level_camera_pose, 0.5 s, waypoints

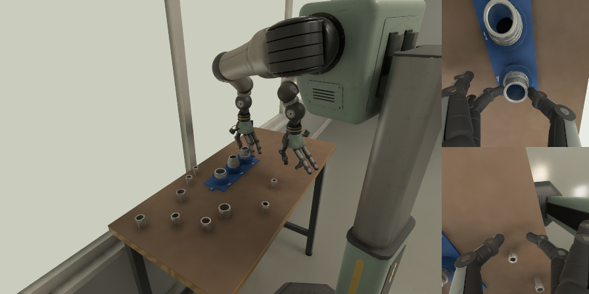R 277 560 947, 1 100 -2, 63 -2 -78, 38, tips 0 -29 145, 23 103 129, 0 27 146, -23 103 129. L 92 565 1127, 2 100 -2, -64 2 77, 36, tips 0 28 145, 23 -77 145, 0 -25 146, -23 -78 145. Base. Camera 645, -2 44 90, 100 5 0
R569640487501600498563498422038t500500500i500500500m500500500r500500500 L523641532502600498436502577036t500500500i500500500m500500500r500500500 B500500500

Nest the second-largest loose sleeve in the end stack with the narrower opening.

R569640487501600499563499423037t500499500m500499500r500501500 L523643532501600498436502577021t500489497m500516495
